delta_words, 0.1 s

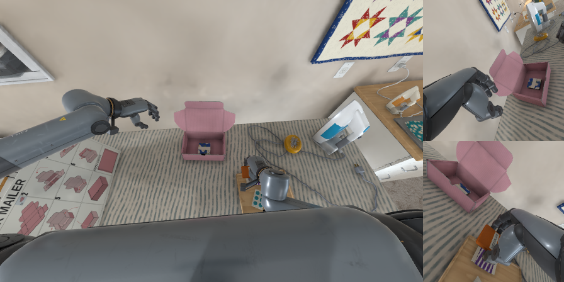R 166 649 232, 1 100 1, -6 -1 100, 49, tips 17 13 123, 26 79 124, 6 79 125, -15 78 121. L -242 483 378, 10 99 11, -66 14 -74, 32, tips 17 -22 124, 26 -71 124, 6 -71 125, -15 -71 121. Base. Head -5 59. Camera 1661, 0 86 51, 100 0 0

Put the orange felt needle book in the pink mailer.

R left 49 up 1 away 39 cw 1 close 15t501516498i499491499m500496499r500497500 L left 1 down 1 tipaway 0 close 1t500500500i500499500r500501500 B500500500 E500499
